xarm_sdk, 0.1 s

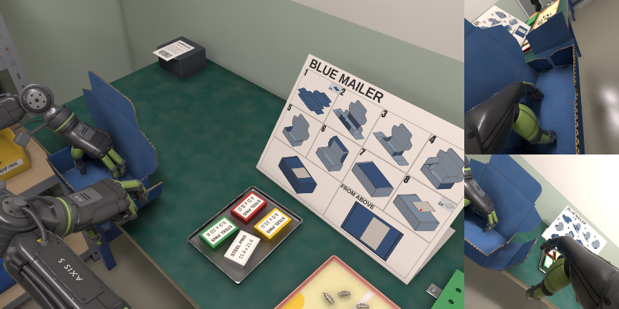R 412 -190 927, 29 -6 -95, 93 -22 30, 88, tips 15 -5 124, 24 98 126, 6 98 125, -10 40 66, -21 39 59. L 558 9 816, 1 -1 -100, -23 97 -1, 73, tips 15 -1 124, 24 -89 125, 6 -89 124, -10 -40 60, -21 -40 54. Base. Camera 106 -575 1506, 65 32 -69, 44 -90 0
right.set_servo_cartesian([411.8, -190.2, 927.2, 162.6, -0.2, 76.9])
right.set_gripper_position(783)
right.move_thumb(15.1, -5.1, 124.4)
right.move_index(23.8, 98.5, 125.6)
right.move_middle(6.5, 98.2, 125.4)
right.move_ring(-9.9, 39.9, 66.1)
right.move_little(-21.4, 38.5, 59.2)
left.set_servo_cartesian([558.4, 9.2, 816.2, -179.6, 0.5, -166.6])
left.set_gripper_position(651)
left.move_thumb(15.4, -0.5, 123.9)
left.move_index(23.8, -88.7, 125.0)
left.move_middle(6.1, -89.3, 124.4)
left.move_ring(-9.6, -40.1, 60.0)
left.move_little(-20.8, -39.8, 54.2)
base.move(0.0, 0.0, 0.0)

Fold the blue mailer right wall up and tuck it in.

right.set_servo_cartesian([407.0, -192.6, 900.9, 162.3, 0.1, 67.9])
right.set_gripper_position(850)
right.move_thumb(15.1, -8.9, 124.4)
right.move_index(23.8, 102.5, 125.6)
right.move_middle(6.5, 102.2, 125.4)
right.move_ring(-9.9, 39.9, 66.2)
right.move_little(-21.3, 38.8, 59.0)
left.set_servo_cartesian([554.6, 14.0, 794.8, -180.3, -0.1, -166.8])
left.set_gripper_position(515)
left.move_thumb(15.4, -7.4, 124.8)
left.move_index(23.8, -88.6, 125.9)
left.move_middle(6.1, -88.3, 125.4)
left.move_ring(-9.6, -41.2, 59.5)
left.move_little(-20.8, -39.8, 55.2)
